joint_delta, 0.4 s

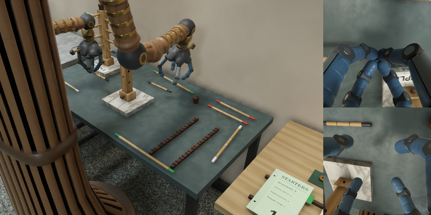R joints -4 12 4 81 13 -91 145, 639 -168 909, 4 24 -97, -81 -56 -17, 101, tips 0 -66 179, 54 0 179, 0 55 179, -57 0 179. L joints -83 -20 67 96 13 -89 -38, 506 294 873, 1 8 -100, -57 82 6, 8, tips 0 14 176, 14 3 176, -2 -14 176, -14 -2 176. Torso joints 657. Camera -573 -857 1657, 70 44 -56, 53 -84 1

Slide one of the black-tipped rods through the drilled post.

R471542475431438525547465t500520500i481500500m500481500r520500500 L500510484525490474520492t500496498i491497495m502509495r509502495
